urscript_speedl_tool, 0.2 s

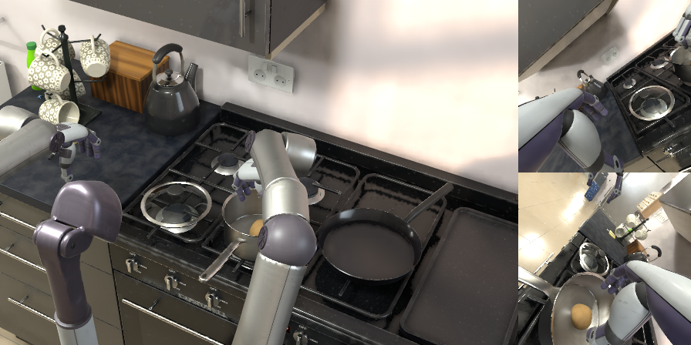R 17 1100 1258, 14 98 15, -76 0 65, 73, tips 17 7 137, 27 96 138, 5 97 138, -16 97 134. L -389 1037 1301, 6 99 13, -41 14 -90, 79, tips 16 -3 137, 27 -99 138, 6 -99 138, -16 -100 134. Camera 1272, 1 63 78, 100 -2 0

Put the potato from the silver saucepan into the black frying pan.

speedl(in_tool([0.000, 0.000, 0.011, -0.02, 0.00, -0.05]), a=5) # right
rq_move(77) # right
set_thumb([0.000, 0.000, 0.000]) # right
set_index([0.000, 0.000, 0.000]) # right
set_middle([0.000, 0.000, 0.000]) # right
set_ring([0.000, 0.000, 0.000]) # right
speedl(in_tool([-0.060, 0.053, -0.043, 0.02, 0.00, -0.06]), a=5) # left
rq_move(63) # left
set_thumb([0.000, 0.000, 0.000]) # left
set_index([0.000, 0.000, 0.000]) # left
set_middle([0.000, 0.000, 0.000]) # left
set_ring([0.000, 0.000, 0.000]) # left
